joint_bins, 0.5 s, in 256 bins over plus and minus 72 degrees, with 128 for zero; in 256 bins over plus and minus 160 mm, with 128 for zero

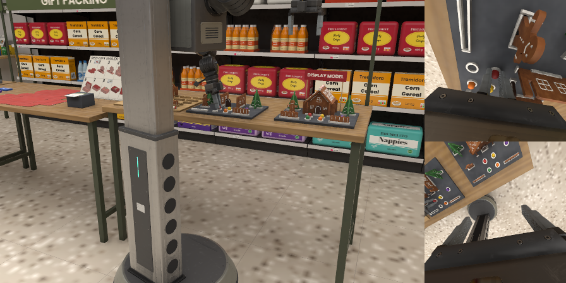R joints -30 141 33 126 -57 29 162, 422 -342 1248, 0 0 -100, 0 -100 0, 110. L joints 72 26 -109 104 -50 -22 85, 437 111 883, 7 -26 -96, 96 26 0, 16. Torso joints 885. Base. Camera -990 -1055 1285, 73 61 -31, 64 -76 0

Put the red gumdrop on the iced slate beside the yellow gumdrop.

128 128 128 128 128 128 128 255 128 128 128 128 128 128 128 72 128 128 128 128
